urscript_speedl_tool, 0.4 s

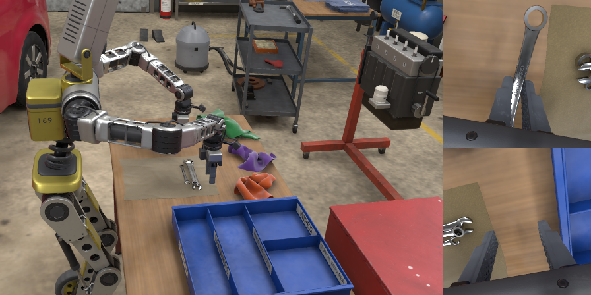R 33 998 1568, 0 100 0, 24 0 -97, 50. L -93 1057 1954, 0 100 0, 10 0 -100, 12. Base. Camera 1130, 4 49 87, 100 -7 0

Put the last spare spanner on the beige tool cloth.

speedl(in_tool([0.000, 0.000, 0.000, 0.00, 0.00, 0.00]), a=5) # right
rq_move(139) # right
speedl(in_tool([0.001, 0.070, -0.004, 0.00, 0.00, 0.63]), a=5) # left
rq_move(255) # left
set_base([0.000, 0.000, 0.000])
